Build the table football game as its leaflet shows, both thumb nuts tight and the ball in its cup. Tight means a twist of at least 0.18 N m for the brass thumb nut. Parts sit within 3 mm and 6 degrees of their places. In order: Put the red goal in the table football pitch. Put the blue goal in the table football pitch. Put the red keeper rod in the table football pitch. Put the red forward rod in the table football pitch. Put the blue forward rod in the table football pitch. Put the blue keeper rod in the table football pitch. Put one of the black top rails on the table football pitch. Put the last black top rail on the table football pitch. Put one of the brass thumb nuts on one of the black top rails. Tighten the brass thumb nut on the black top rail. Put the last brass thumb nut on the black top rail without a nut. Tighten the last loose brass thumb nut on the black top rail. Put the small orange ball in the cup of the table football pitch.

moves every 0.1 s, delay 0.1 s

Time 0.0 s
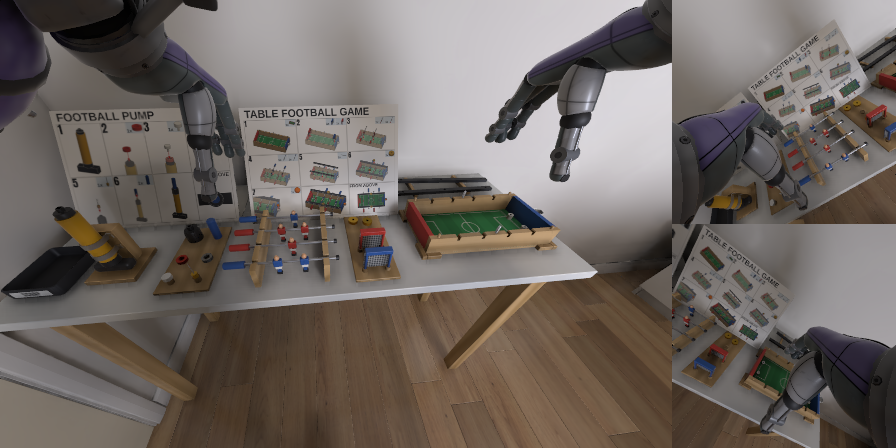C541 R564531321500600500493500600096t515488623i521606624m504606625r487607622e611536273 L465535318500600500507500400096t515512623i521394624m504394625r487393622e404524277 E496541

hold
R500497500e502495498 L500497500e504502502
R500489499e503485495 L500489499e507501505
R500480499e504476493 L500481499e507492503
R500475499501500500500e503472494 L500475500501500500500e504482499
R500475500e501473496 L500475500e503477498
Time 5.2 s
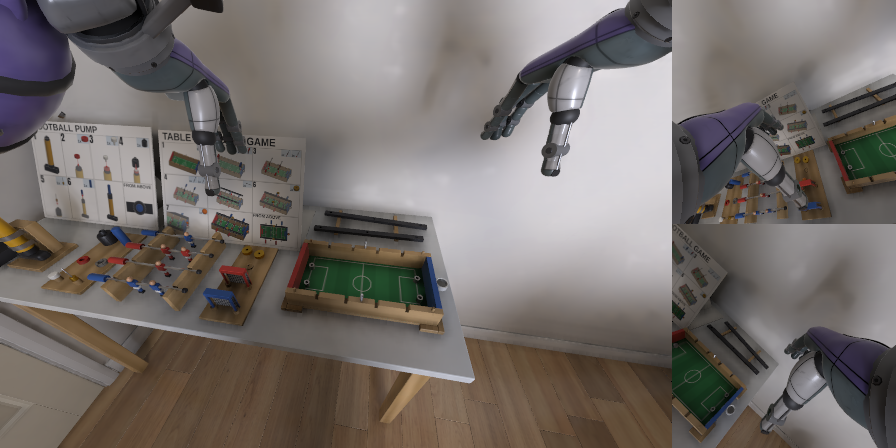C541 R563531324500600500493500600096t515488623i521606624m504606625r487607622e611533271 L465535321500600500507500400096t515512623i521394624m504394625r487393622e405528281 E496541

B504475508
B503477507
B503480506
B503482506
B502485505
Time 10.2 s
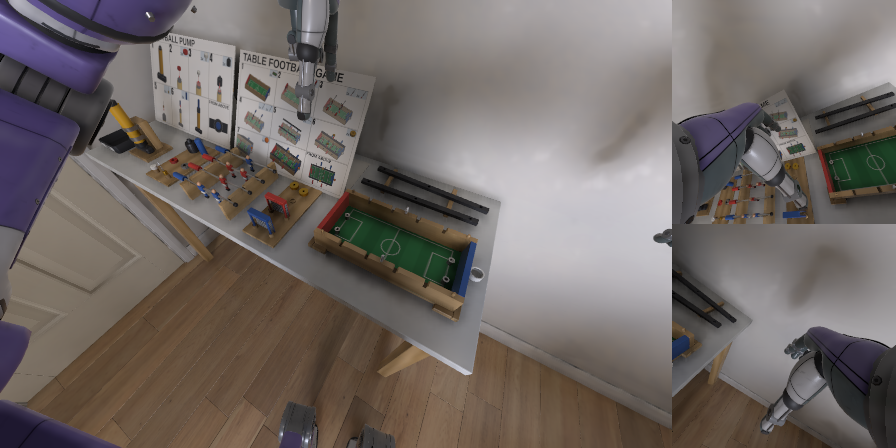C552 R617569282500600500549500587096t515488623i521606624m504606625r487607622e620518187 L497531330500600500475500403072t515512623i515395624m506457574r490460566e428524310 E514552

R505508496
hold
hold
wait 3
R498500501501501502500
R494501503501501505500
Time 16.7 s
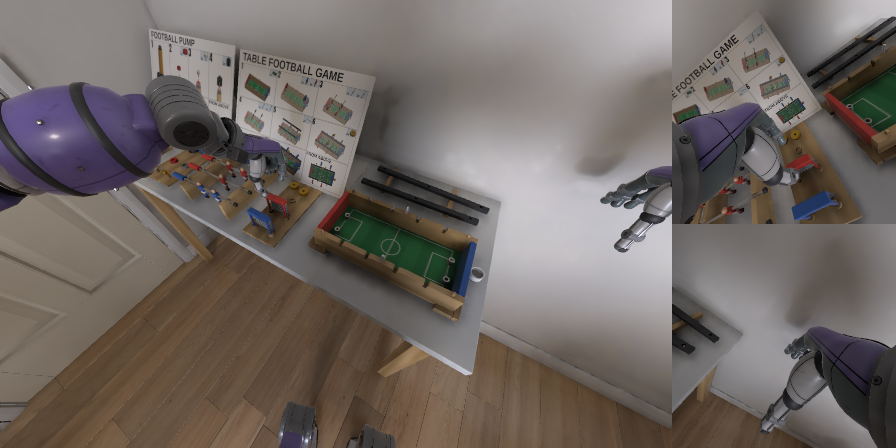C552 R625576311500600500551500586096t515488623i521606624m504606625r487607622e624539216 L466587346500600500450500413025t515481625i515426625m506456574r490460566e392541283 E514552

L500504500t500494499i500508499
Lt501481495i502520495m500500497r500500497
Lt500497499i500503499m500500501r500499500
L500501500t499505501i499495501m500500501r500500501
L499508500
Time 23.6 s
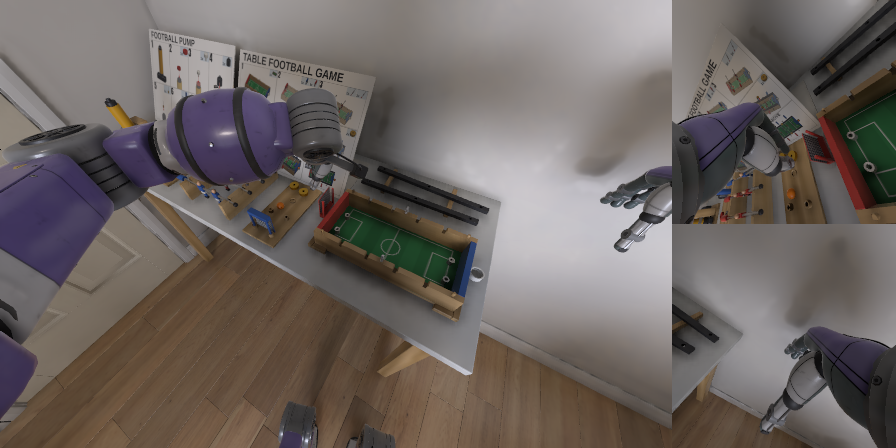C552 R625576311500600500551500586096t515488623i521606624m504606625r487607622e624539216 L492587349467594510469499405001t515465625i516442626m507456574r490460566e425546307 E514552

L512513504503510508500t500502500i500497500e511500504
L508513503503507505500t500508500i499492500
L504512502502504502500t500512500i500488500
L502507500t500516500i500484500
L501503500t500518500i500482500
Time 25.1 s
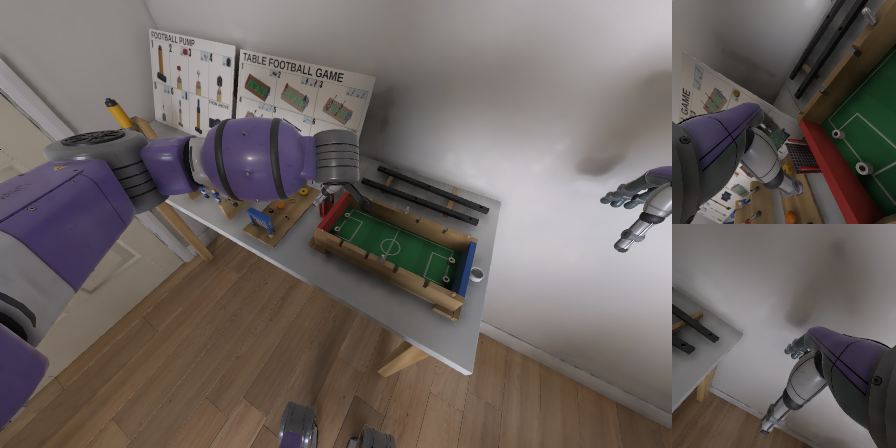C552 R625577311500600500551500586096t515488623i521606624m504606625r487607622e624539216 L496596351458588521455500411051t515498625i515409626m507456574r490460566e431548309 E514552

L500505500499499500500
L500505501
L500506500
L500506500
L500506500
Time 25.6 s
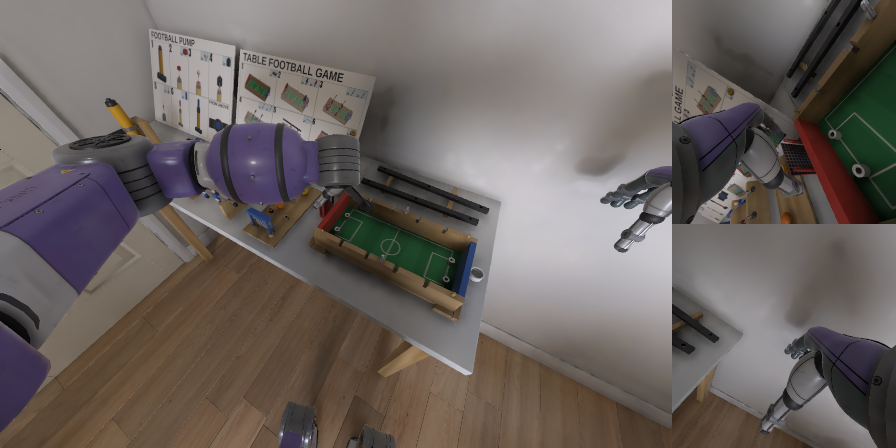C552 R625577311500600500551500586096t515488623i521606624m504606625r487607622e624539216 L497598352458588520455499411051t515498625i515409626m507456574r490460566e431549308 E514552

L500506500
L500506500
L500506500
L500506500
L500506499
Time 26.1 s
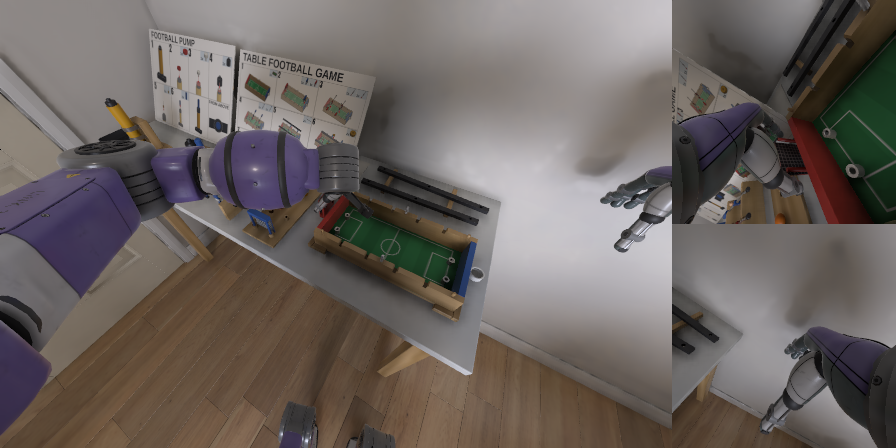C552 R625577311500600500551500586096t515488623i521606624m504606625r487607622e624539216 L497602352458588520455499410051t515498625i515409626m507456574r490460566e431551308 E514552

L500506499
L500506499
hold
hold
hold
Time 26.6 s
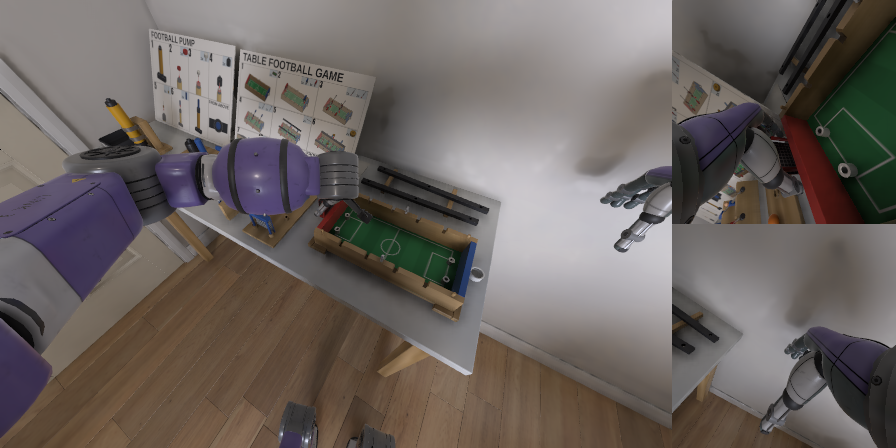C552 R625577311500600500551500586096t515488623i521606624m504606625r487607622e624539216 L497604351458588520455499411051t515498625i515409626m507456574r490460566e432553308 E514552

Lt500498500i500502500
Lt500497500i500503500
Lt500497500
Lt500497500i500503500
Lt500497500
Lt500497500i500503500
Lt500497500i500503500
Lt500497500
Lt500497500i500503500
Lt500497500i500503500
Lt500497500i500503500
Lt500497500i500503500
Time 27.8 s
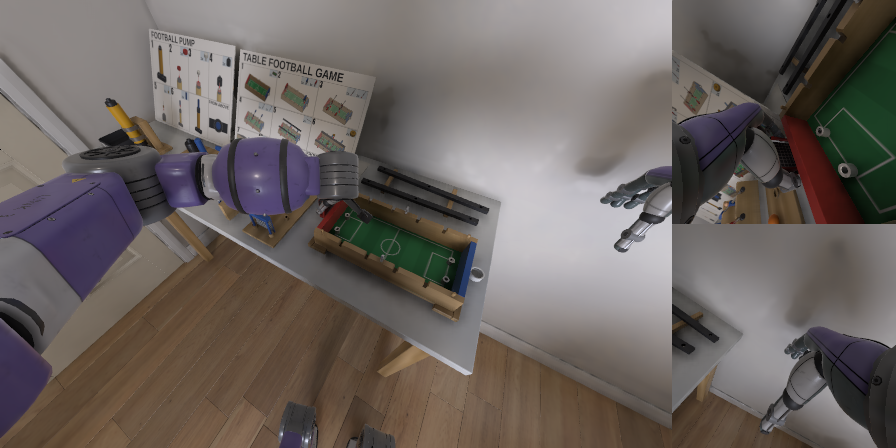C552 R625577311500600500551500586096t515488623i521606624m504606625r487607622e624539216 L497604351458588520455499411038t515490625i515417626m507456574r490460566e432552308 E514552

Lt500497500i500504500
Lt500497500i499504500
Lt500497500i499505500
Lt500498499i500503499
Lt501494499i501507499m500500498r500499498
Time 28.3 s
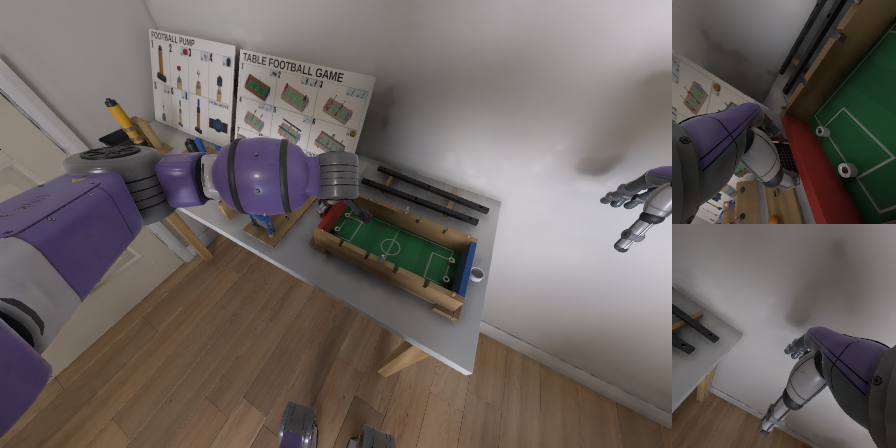C552 R625577311500600500551500586096t515488623i521606624m504606625r487607622e624539216 L497604351458588520455499411034t515488625i514421626m507456574r490460566e432552308 E514552

Lm500500497r500500497
Lt501491499i501508499m500500497
Lm500500497r500500497
L500499500t500492499m500500497r500500497
L500494500t500493500m500500497
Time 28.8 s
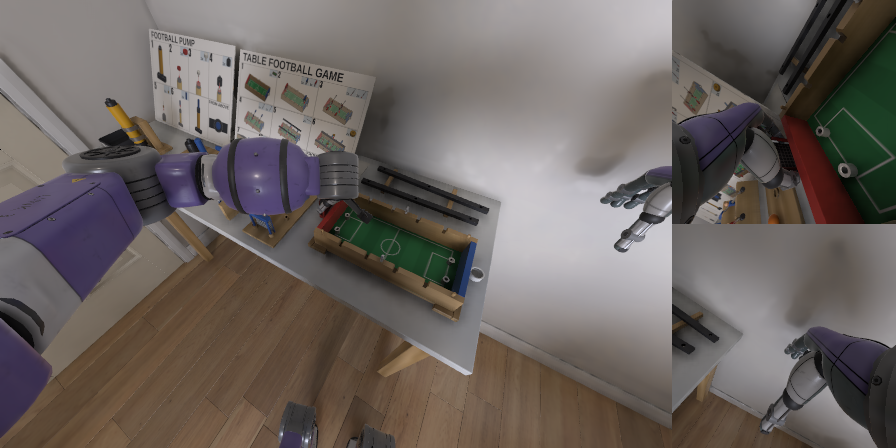C552 R625577311500600500551500586096t515488623i521606624m504606625r487607622e624539216 L497604351458588520455499411032t515486624i515422625m507456570r490460562e432552308 E514552

L500489501m500500497r500500497
L500487501e499490503
L499487500m500500497r500499498
L499487500
L499488500
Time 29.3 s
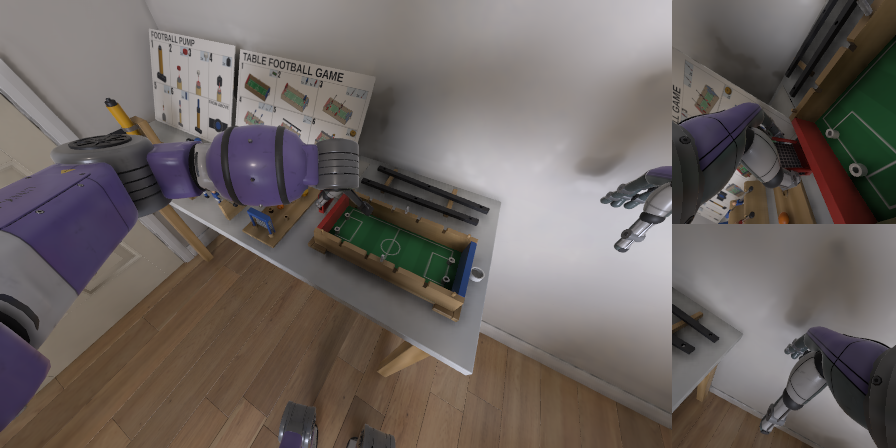C552 R625576311500600500551500586096t515488623i521606624m504606625r487607622e624539216 L496598351458588520455499411033t515487624i515422625m507456566r490459558e431549308 E514552

L500489500m500499499r500499499
L500490500
hold
hold
hold
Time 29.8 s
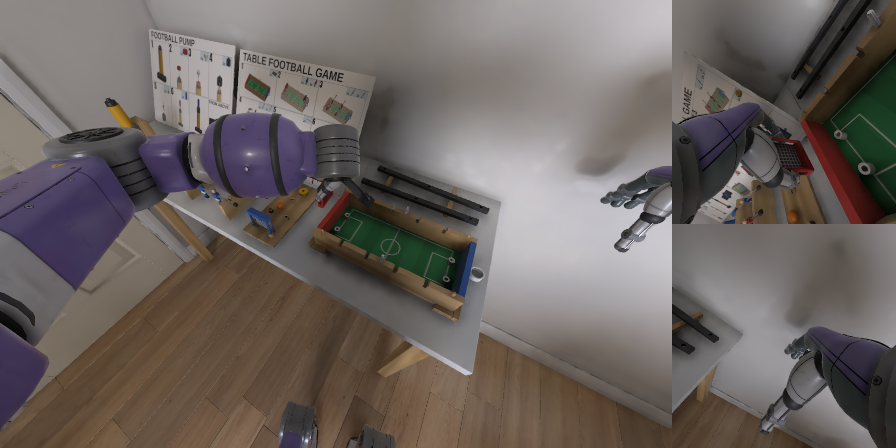C552 R625576311500600500551500586096t515488623i521606624m504606625r487607622e624539216 L496594351458588520455499411033t515487624i515422625m507455564r490458557e431547309 E514552

L500489500500500499500
L498479500498500497500
L495479499496501491500
L492486497493501487500
L490492497492501484500t499492499
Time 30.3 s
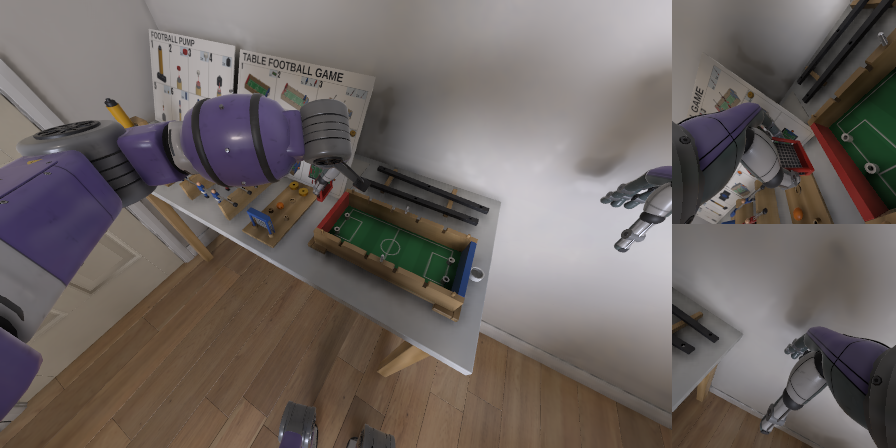C552 R625576311500600500551500586096t515488623i521606624m504606625r487607622e624539216 L495588351466592517454499411033t515487624i515422625m507455564r490458557e427545308 E514552

L491495497492501484500
L491498497491501483500e471498485
L492499496491501483500
L491500496491501483500
L491500497492501484500
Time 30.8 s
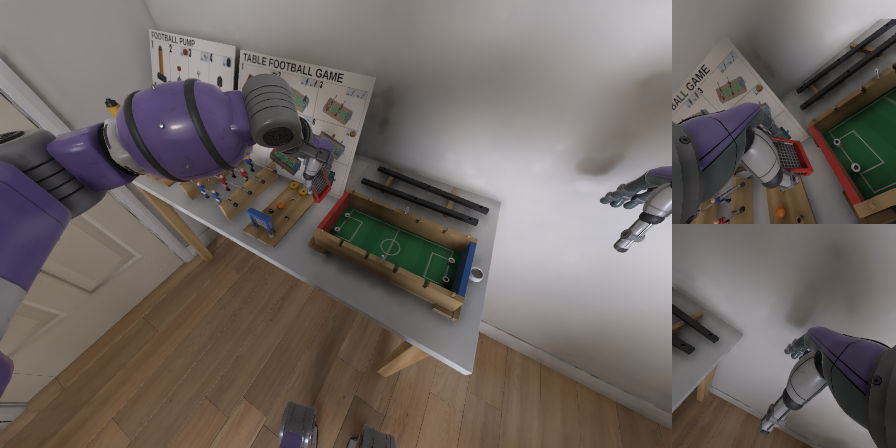C552 R625577311500600500551500586096t515488623i521606624m504606625r487607622e624539216 L492586348495600502453499412033t514487624i515422625m507455564r490458557e413545301 E514552

L490500498492501484500
L491500497491501484500
L491501497491500483500
L491502497491501484500
L491505496491501484500
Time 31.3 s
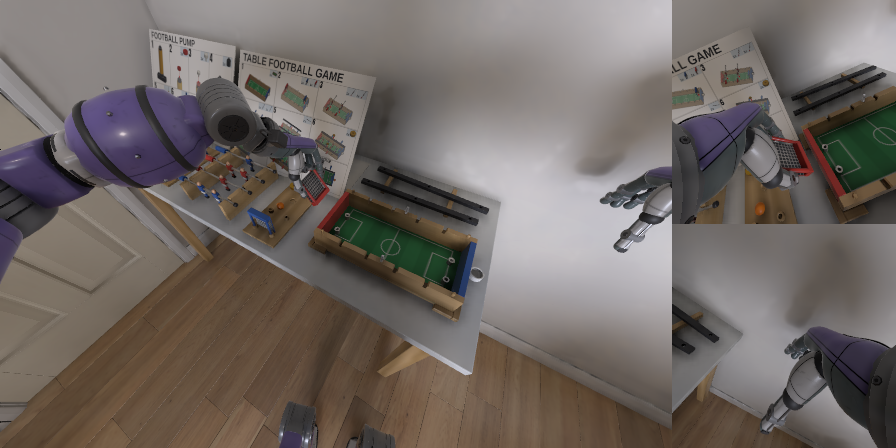C552 R625577311500600500551500586096t515488623i521606624m504606625r487607622e624539216 L488586346523596486451499413033t514486624i515422625m507455564r490458557e402545293 E514552

L492507497491501484500
L493513498492501486500
L494518499494500489500
L496524500497500494500
L499527501
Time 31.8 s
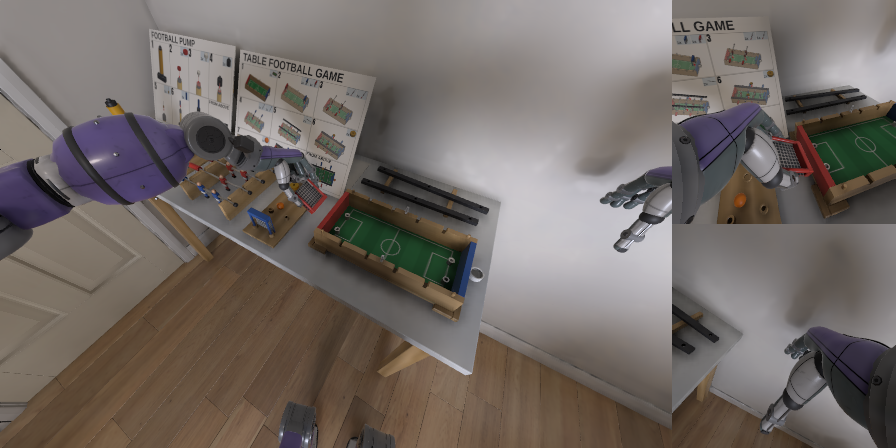C552 R625577311500600500551500586096t515488623i521606624m504606625r487607622e624539216 L485592345545585473450499414033t514486624i515422625m507455564r490458557e396548286 E514552

L501528500t502493500e503506501
L501527500e503506501
L500521500
L499514499
L499510499
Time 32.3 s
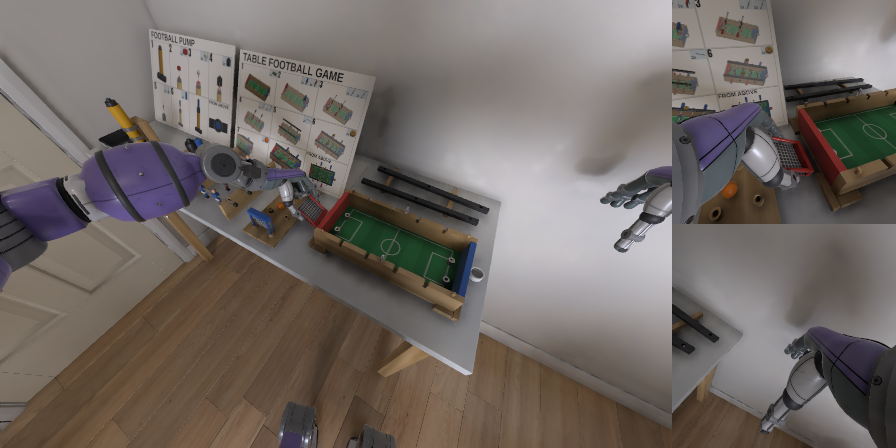C552 R625577311500600500551500586096t515488623i521606624m504606625r487607622e624539216 L486605345545585473449500414033t515487625i515422625m507455564r490458557e398552286 E514552

L500508499t500494500i500505500
L501505500t500498500i500502500
Lt500501500i500499500
L500500500t500502500i500499500
Lt500502500i500498500
Lt500503500i500498500
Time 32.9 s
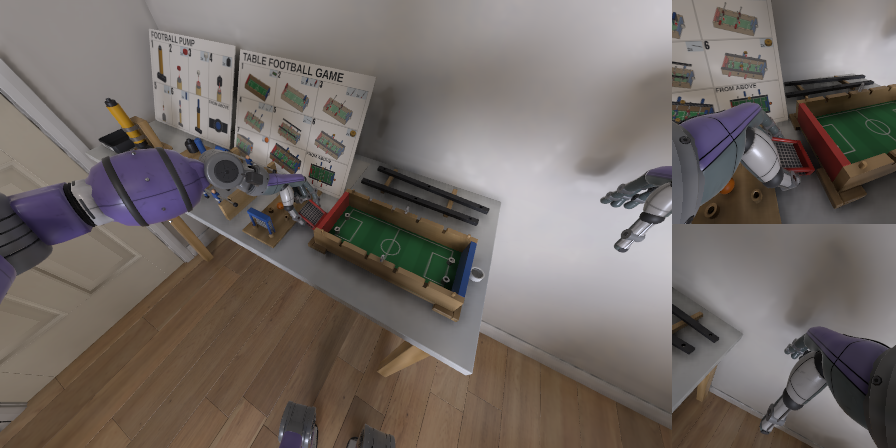C552 R625577311500600500551500586096t515488623i521606624m504606625r487607622e624539216 L486607345545585473449500414035t515488625i515421625m507455564r490458557e398554286 E514552

Lt500505500i500493500m500500502r500500501
Lt500510500i500489500m500501505r500501505
Lt500508500m500501507r500502506
Lm500501507r500501506
L500499500i500498500r500501504
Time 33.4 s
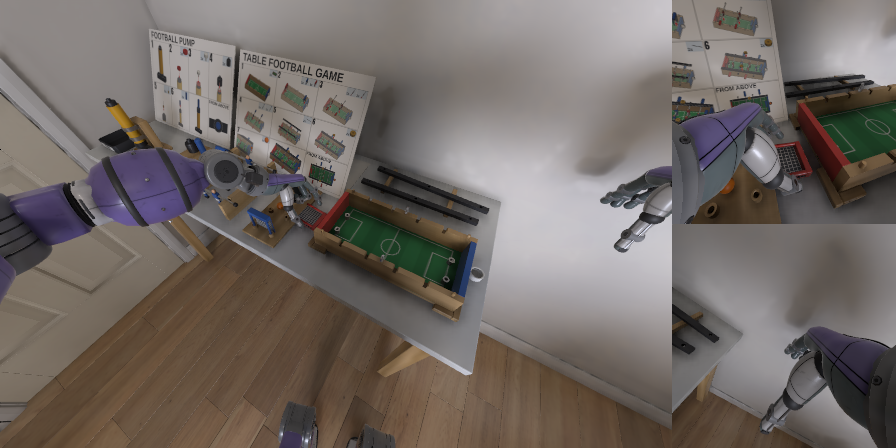C552 R625577311500600500551500586096t515488623i521606624m504606625r487607622e624539216 L486607344545585473449500414049t515497625i515410625m507456569r490459561e398554286 E514552

L500492499501500501500m500500503
L501484498502500503500
L504483497504500507500r500500501
L506488495506500511500
L508492495508500515500
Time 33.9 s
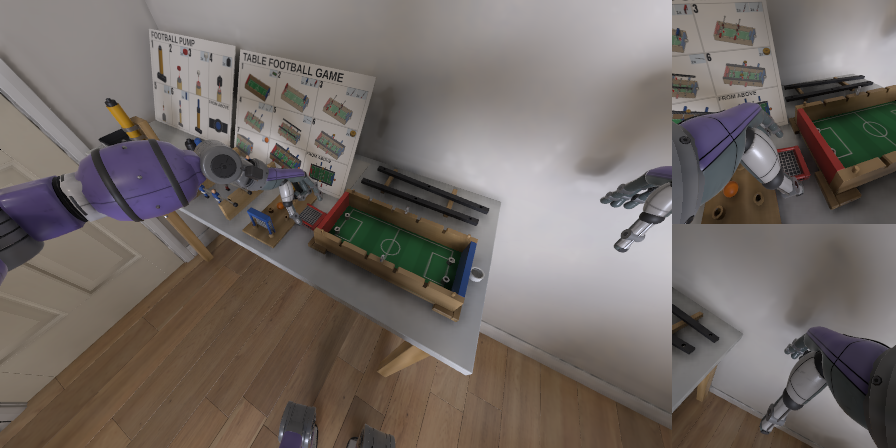C552 R625577311500600500551500586096t515488623i521606624m504606625r487607622e624539216 L486603344541588476449500414051t515499625i515408625m507457574r490460565e397551286 E514552

L509494495509500516500
L510495496509500516500
L509497495509500516500
L508498496509500515500
L508498496508500513500
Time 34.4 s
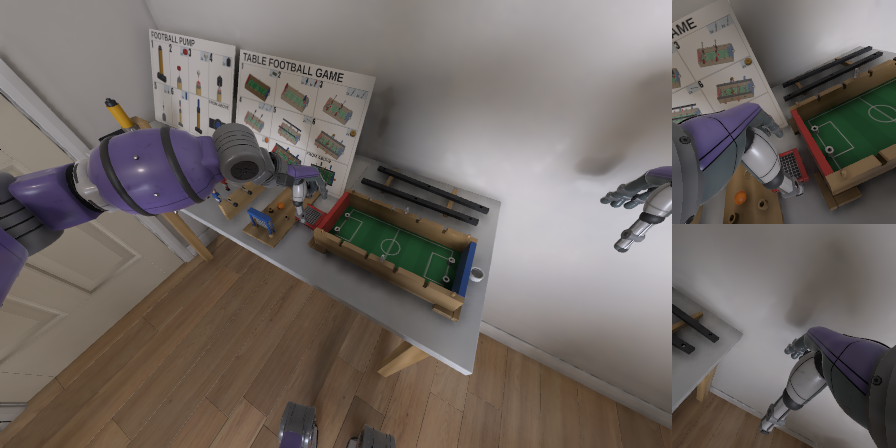C552 R625577311500600500551500586096t515488623i521606624m504606625r487607622e624539216 L489600342515598491450500414051t515499625i515408625m507456574r490460566e402551291 E514552

L506498497505500509500
L504499497503500506500
L502500499502501504500
L500500500
L500500500500500500500
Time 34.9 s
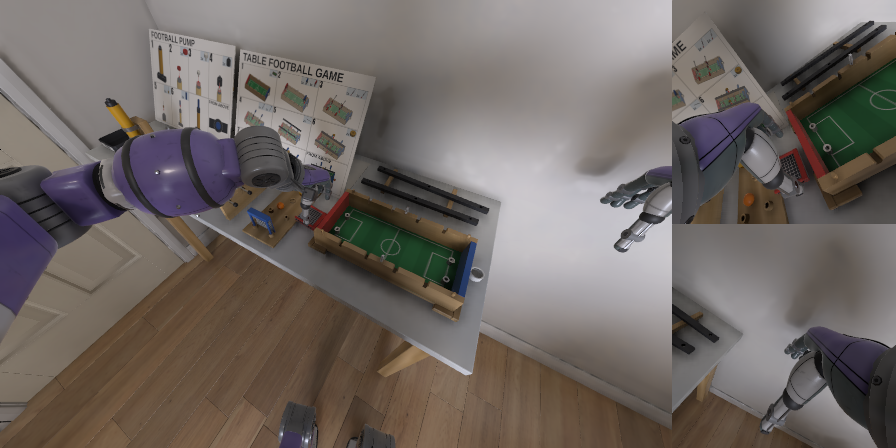C552 R625577311500600500551500586096t515488623i521606624m504606625r487607622e624539216 L491599341500600500450500414051t515499625i515408625m507456574r490460566e407552295 E514552

hold
hold
L499506501
L498512502500501500500
L499513501e498502498
L500510500501501500500e499500499
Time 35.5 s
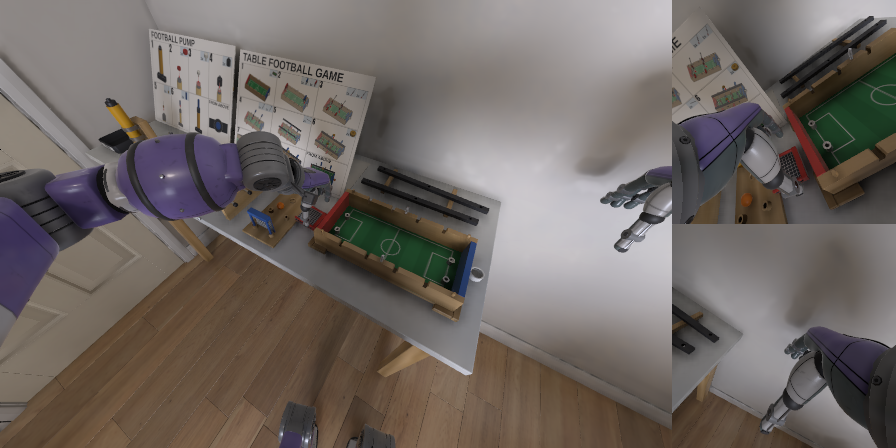C552 R625577311500600500551500586096t515488623i521606624m504606625r487607622e624539216 L491602341500600500449500414051t515499625i515408625m507456574r490460566e407553295 E514552

L501505500
hold
L500501500
hold
hold
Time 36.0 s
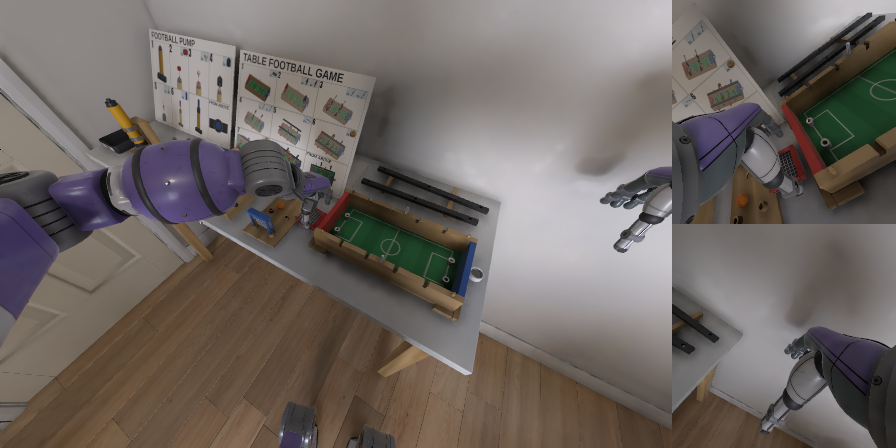C552 R625577311500600500551500586096t515488623i521606624m504606625r487607622e624539216 L491605341500600501448501414051t515499625i515408625m507456574r490460566e407553294 E514552

L500502499
L500504499
L501506499
L501506499
L501505499500500499500
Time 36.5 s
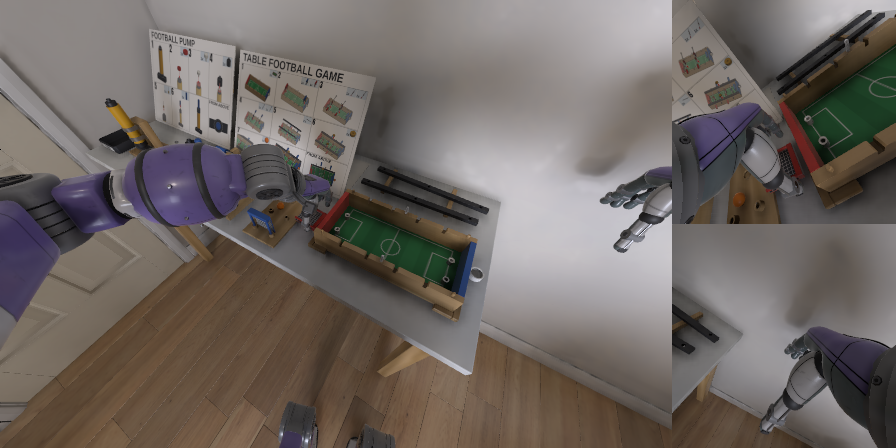C552 R625577311500600500551500586096t515488623i521606624m504606625r487607622e624539216 L491606341500600501448501414051t515499625i515408625m507456574r490460566e407554294 E514552

L500505499
L500506499
L500506499
L500506500
L500506500
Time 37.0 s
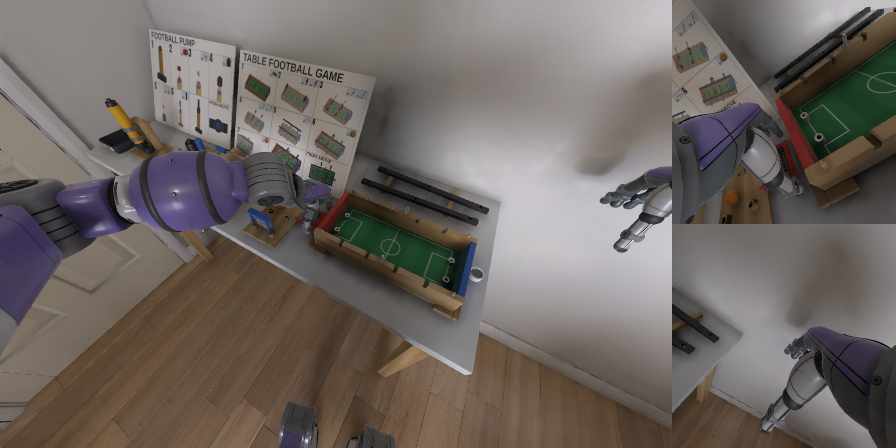C552 R625577311500600500551500586096t515488623i521606624m504606625r487607622e624539216 L491609340501600501449501414051t515499625i515408625m507456574r490460566e407555294 E514552

L500506500
L500505500
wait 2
Lt500501500
Lt500496500i500504500
hold
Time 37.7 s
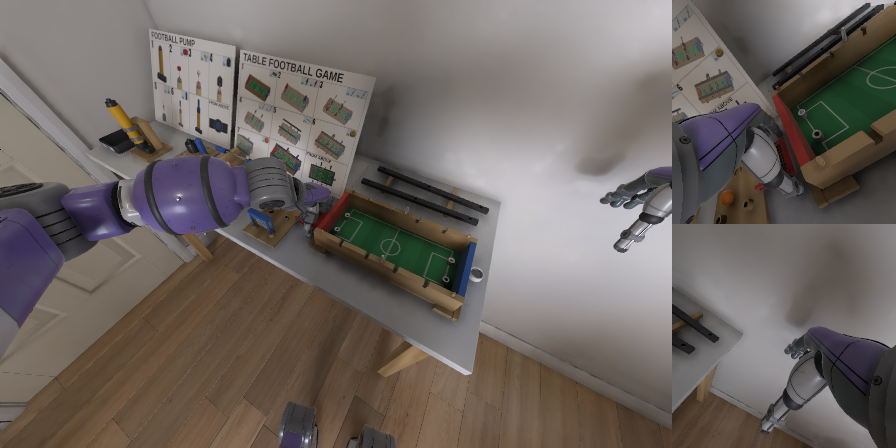C552 R625577311500600500551500586096t515488623i521606624m504606625r487607622e624539216 L491611341501600501448501414051t515499625i515408625m507456574r490460566e407556293 E514552

Li500504500
Lt500496500i500505500
L500501500t500496500
Lt500496500i500505500
Lt500496500i500505500
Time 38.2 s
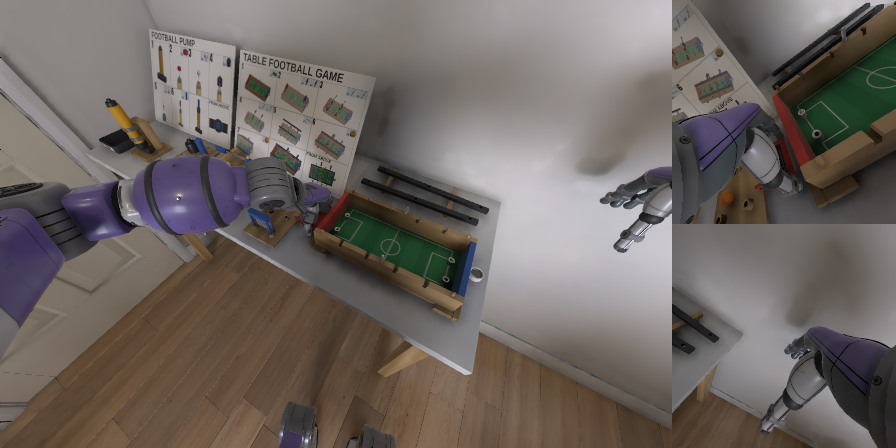C552 R625577311500600500551500586096t515488623i521606624m504606625r487607622e624539216 L491611340500600501448501414044t515496624i515416625m507456574r490460566e407556293 E514552

Lt500496500i500505500
Lt500495500i500505500
Li500505500
L500498500t501495500i500505500
L500493501t501500500i500501500
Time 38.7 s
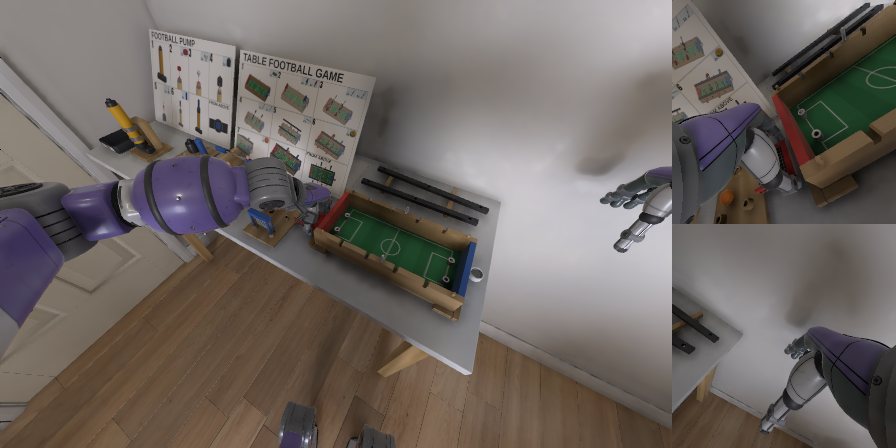C552 R625577311500600500551500586096t515488623i521606624m504606625r487607622e624539216 L491611340500600501448501414039t514493624i515422626m507456574r490460566e407556293 E514552

L501489501t501496500i501505499m500500499r500500499
L500488500t500495500m500500497r500500497
L500487500t500494500i501506499
L499487500t499494500m500500497r500500497
L500487500i500505500m500500497r500500497
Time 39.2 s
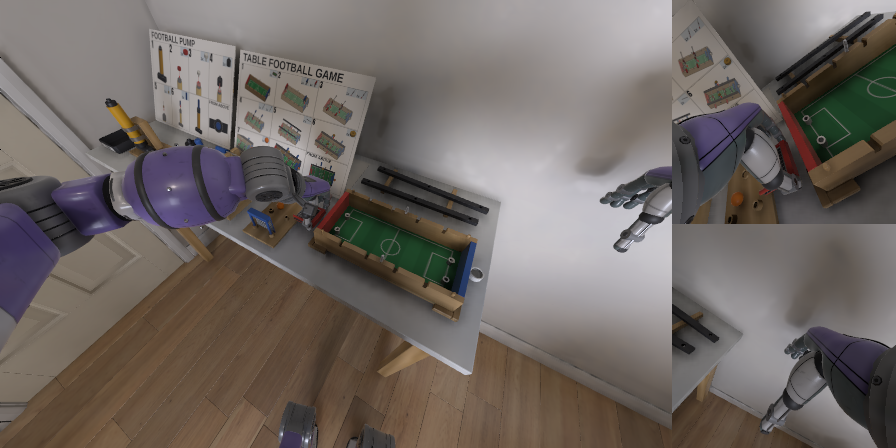C552 R625577311500600500551500586096t515488623i521606624m504606625r487607622e624539216 L491606341501600501448501414038t515493624i515423625m507456571r490460563e407554294 E514552

L500489499m500500497
L500492500t500494500r500499498
hold
L501499500
hold
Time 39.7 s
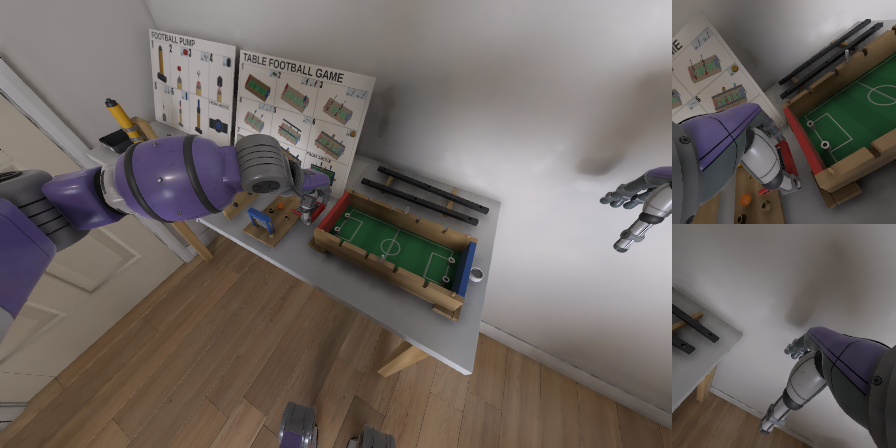C552 R625577311500600500551500586096t515488623i521606624m504606625r487607622e624539216 L491602340501600501448501414038t514492624i515423626m507456568r490459560e406552294 E514552

L500500500
L499492500
L498478499
L500463498499500499500e499483505
L503452498498500498500t501495500e499479507
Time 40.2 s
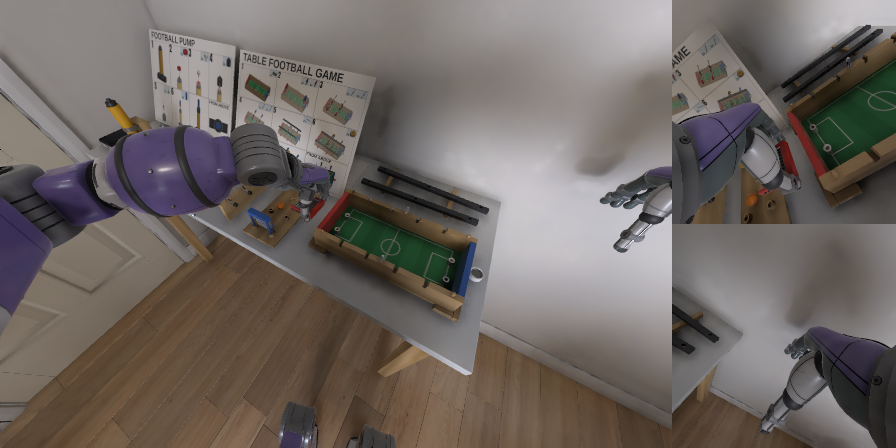C552 R625577311500600500551500586096t515488623i521606624m504606625r487607622e624539216 L491596340501600501449501414038t514492624i515423626m507456568r490459560e406551294 E514552

L508458498496500494500e500484505
L513477498493500488500e499494501
L516493497490500485500
L516500497490500484500
L516502496490500483500
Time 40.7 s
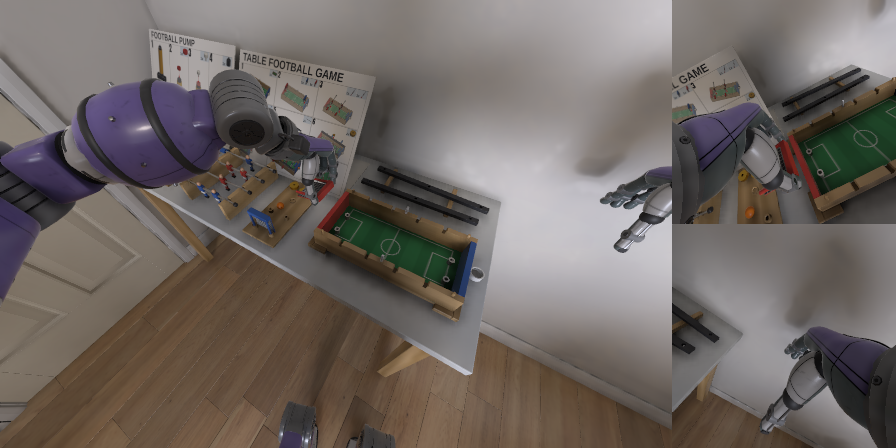C552 R625577311500600500551500586096t515488623i521606624m504606625r487607622e624539216 L497582338518598489449500414038t515492624i515423626m507456568r490459560e406545296 E514552

L516503496490500483500
L516503495490500483500
L516503495490499484500
L516504495490499484500
L516505495491500484500
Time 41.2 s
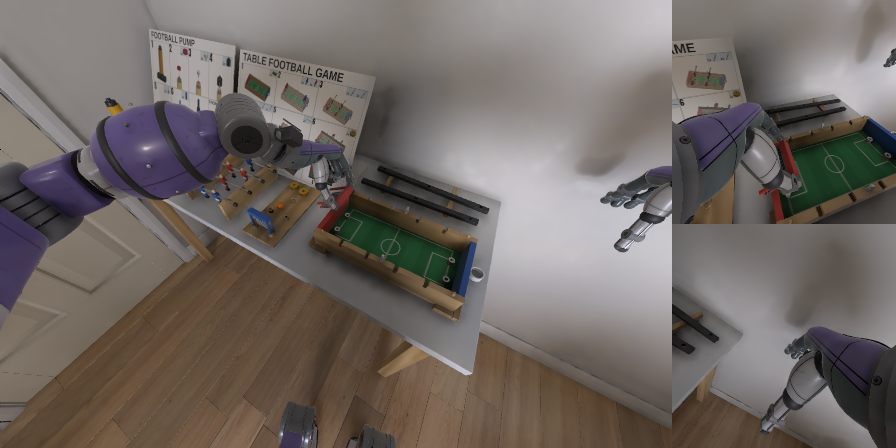C552 R625576311500600500551500586096t515488623i521606624m504606625r487607622e624539216 L507582335546585473449499414038t515492624i515423626m507456568r490459560e405550294 E514552

L513511496493500487500
L509520498495499491500
L504524500
L498523501
L495515501502500503500
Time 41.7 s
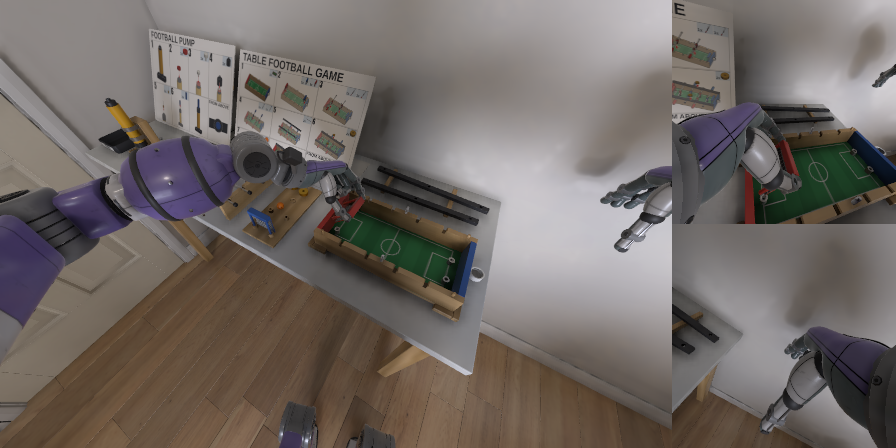C552 R625576311500600500551500586096t515488623i521606624m504606625r487607622e624539216 L512590334559573465450500414038t515492624i515423626m507456568r490459560e406558292 E514552

L494505503503500506500
L496496504506500510500
L498494503508500513500e505488510
L499493503509500516500
L498493503509500517500
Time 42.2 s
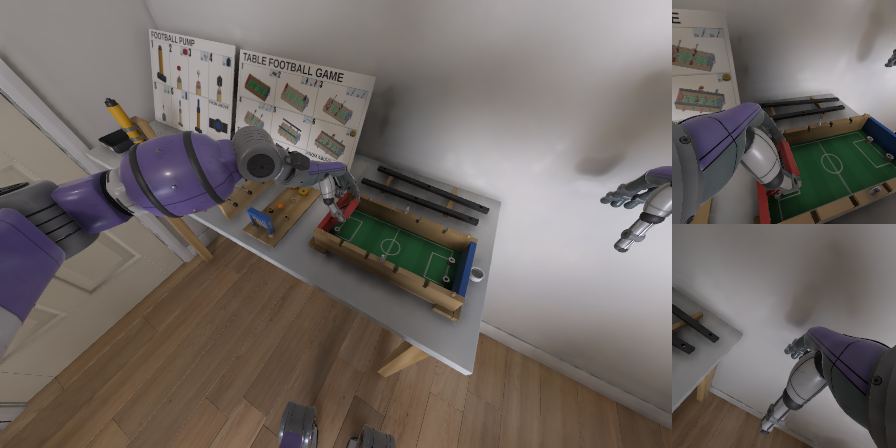C552 R625576311500600500551500586096t515488623i521606624m504606625r487607622e624539216 L510592335547584473450500414037t515492624i515424626m507456568r490459560e407556293 E514552

L497494503510500517500
L497495503510500516500t499494500i501505499
L497495502509500517500
L497494501509500517500
L497495501510501516500
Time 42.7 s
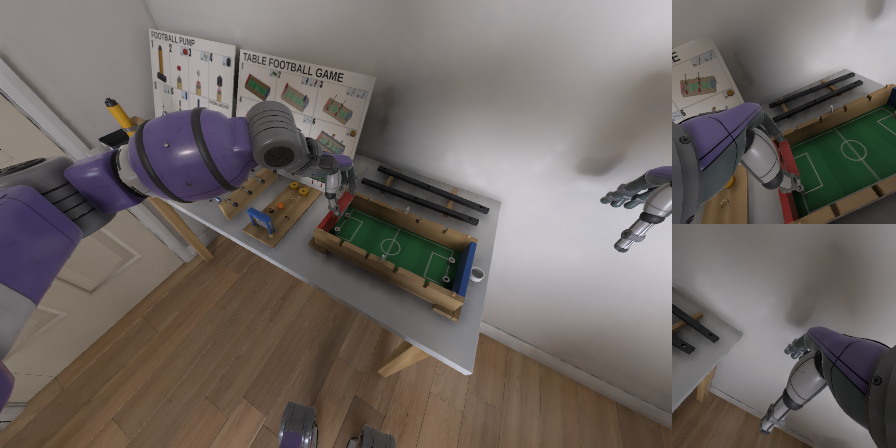C552 R625576311500600500551500586096t515488623i521606624m504606625r487607622e624539216 L507589337519598489450500413034t514490624i516426625m507456568r490459560e413552299 E514552

L497497501510501516500
L497497502509500516500
L498498502508500515500
L499499501506500512500
L499500500505500509500
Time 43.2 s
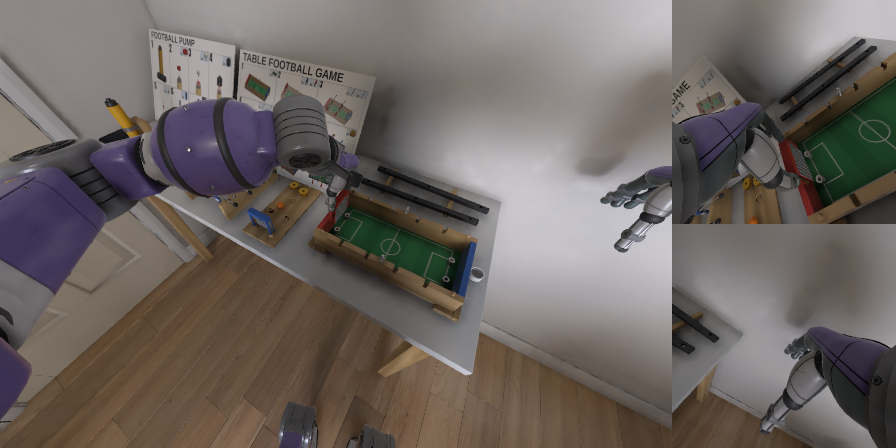C552 R625576311500600500551500586096t515488623i521606624m504606625r487607622e624539216 L504588339491600505449500414033t514489624i516426625m507456568r490459560e420549304 E514552

L501495499503500505500e507493505
L504488497t501496500
L505483497500504500500
L503482498499510500500
L500485499499515500500
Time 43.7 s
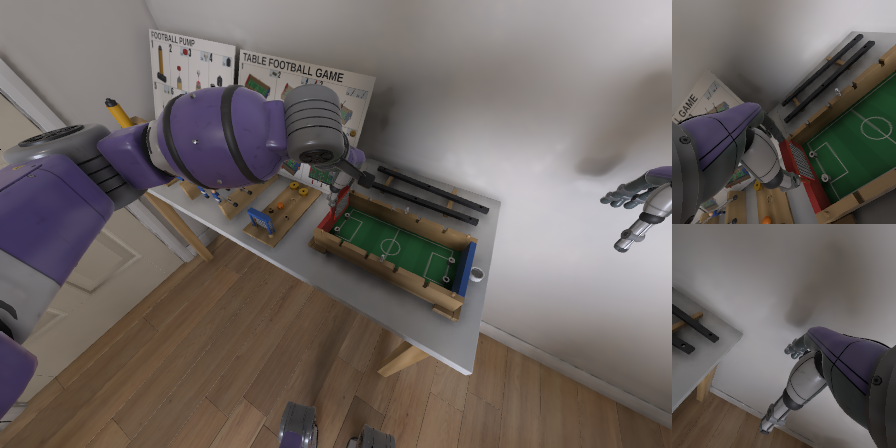C552 R625577311500600500551500586096t515488623i521606624m504606625r487607622e624539216 L506583338486599509446500416033t515489624i516426625m507456568r490459560e424546307 E514552

L499491499499518499500
L499496499499519499500
L499497500499519499500
L499499500499519499500
L500500500499519499500
